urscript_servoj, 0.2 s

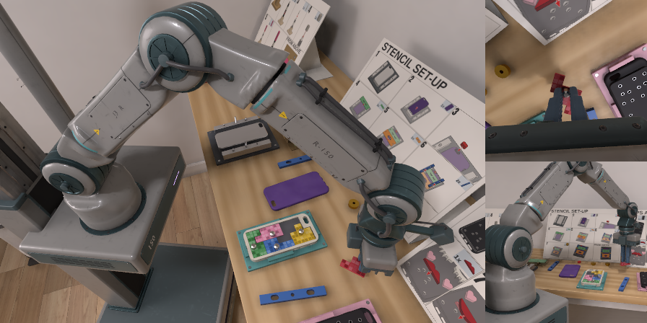R joints -2 46 -16 84 15 52 -16, 644 -88 60, 0 0 -100, -5 -100 0, 11. Torso joints 480. Camera 504 -362 644, -18 66 -73, 98 14 -11
servoj([-0.0336, 0.7979, -0.2845, 1.4706, 0.2559, 0.9100, -0.2757])
rq_move(230)
set_torso([0.480])

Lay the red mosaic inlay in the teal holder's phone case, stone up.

servoj([-0.0530, 0.7808, -0.3058, 1.4950, 0.2706, 0.9078, -0.2069])
rq_move(255)
